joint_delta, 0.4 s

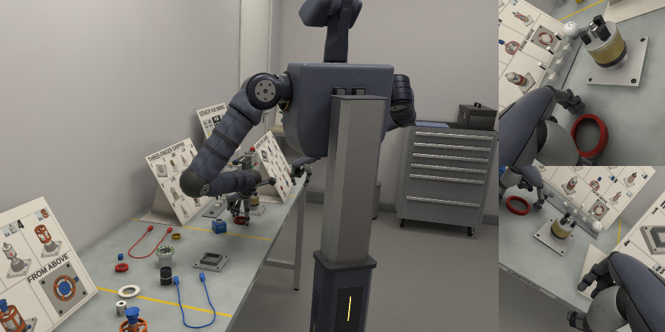R joints 65 44 -103 112 -137 36 -152, 432 -66 125, 1 0 -100, 53 85 0, 16, tips 15 25 124, 15 69 126, 7 43 74, -10 40 66, -21 39 60. L joints -8 39 -43 116 -15 -68 74, 352 210 18, 0 1 -100, -97 -25 0, 81, tips 15 2 125, 24 -95 125, 7 -95 126, -10 -40 66, -21 -39 60. Torso joints 889. Base. Camera -1066 547 632, 93 -24 -26, -24 -97 2

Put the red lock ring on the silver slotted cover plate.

Rt500501500i500499499m500500500r500500500l501500499 L498500500497497504502485t500491500i500510500m500510500r500499499l500500499 B500500500
